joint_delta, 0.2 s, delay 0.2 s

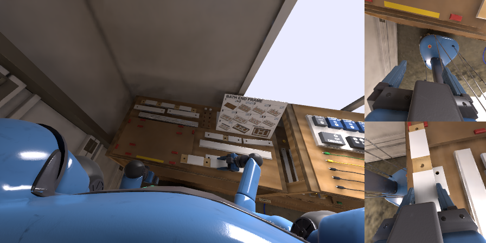R joints 20 -5 86 38 -98 -113, 369 -178 879, -2 66 -75, 100 4 0, 56. L joints 3 -44 141 0 -97 -2, 174 220 988, 0 0 -100, 0 -100 0, 94. Torso joints 832. Base. Head 12 57. Camera 98 15 1744, 53 11 -84, 20 -98 0

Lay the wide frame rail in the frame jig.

R321497498538611625490 L502500500500501498500 B500500500
